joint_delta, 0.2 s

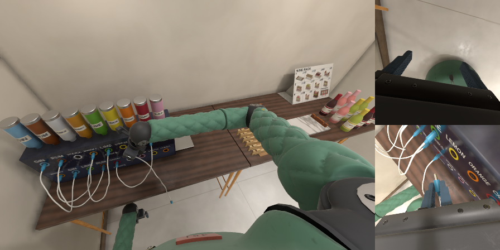R joints 61 27 -85 124 48 -72 34, 561 136 1025, 23 44 -87, 88 -47 0, 12. L joints -12 5 -6 81 4 -67 6, 439 243 429, 0 0 -100, 0 -100 0, 110. Torso joints 848. Base. Camera 137 -22 1608, 66 -19 -72, -28 -96 0

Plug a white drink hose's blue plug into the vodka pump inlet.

R500500500500500500500488 B500500500
